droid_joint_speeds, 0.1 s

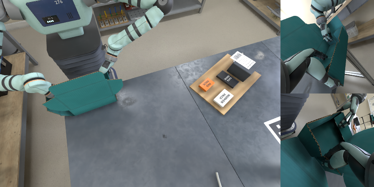R joints 48 40 -46 110 83 -87 -9, 456 -79 800, 26 -18 -95, -2 98 -19, 0, tips 13 32 104, 18 42 105, 5 42 104. L joints 72 73 -101 139 163 44 -104, 365 117 811, 13 -21 -97, -69 68 -24, 78, tips 13 4 103, 18 -86 105, 3 -88 105. Torso joints 205. Base. Camera 867 176 1483, -46 14 -88, 31 95 -2

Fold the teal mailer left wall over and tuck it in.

[0.00, 0.00, 0.00, 0.00, 0.00, 0.00, 0.00, 1.00, 0.000, 0.000, 0.000, 0.000, 0.000, 0.000, 0.000, 0.000, 0.000, 0.57, 0.03, -0.58, -0.08, -0.07, -0.44, 0.35, 0.05, 0.006, 0.014, 0.010, 0.000, 0.000, 0.000, 0.000, 0.000, 0.000, 0.000, 0.000, 0.000, 0.00]
